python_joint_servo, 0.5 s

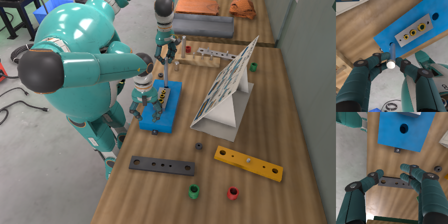R joints 121 79 -115 132 103 -64 51, 331 -233 135, 0 0 -100, 96 27 0, 35, tips 0 -27 146, 12 25 147, -12 25 146. L joints 119 52 -90 119 -68 75 -38, 339 59 199, 1 1 -100, -57 -82 -1, 9, tips 0 15 145, 12 -12 146, -12 -11 146. Torso joints 486. Base. Camera 544 -818 784, -16 69 -71, 98 21 -1
right.servo_j([2.110, 1.385, -2.008, 2.303, 1.790, -1.122, 0.898])
right.gripper.move(0.035)
right.move_thumb(0.000, -0.027, 0.146)
right.move_index(0.012, 0.025, 0.147)
right.move_middle(-0.012, 0.025, 0.146)
left.servo_j([2.071, 0.903, -1.576, 2.071, -1.185, 1.315, -0.670])
left.gripper.move(0.009)
left.move_thumb(0.000, 0.015, 0.145)
left.move_index(0.012, -0.012, 0.146)
left.move_middle(-0.012, -0.011, 0.146)
torso.move(0.486)
base.move(0.000, 0.000, 0.000)

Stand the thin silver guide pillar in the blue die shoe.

right.servo_j([2.109, 1.385, -2.008, 2.303, 1.789, -1.121, 0.897])
right.move_index(0.012, 0.026, 0.147)
left.servo_j([2.034, 0.871, -1.610, 2.092, -1.260, 1.281, -0.625])
left.gripper.move(0.000)
left.move_thumb(0.000, 0.000, 0.138)
left.move_index(0.012, 0.000, 0.141)
left.move_middle(-0.012, 0.000, 0.141)
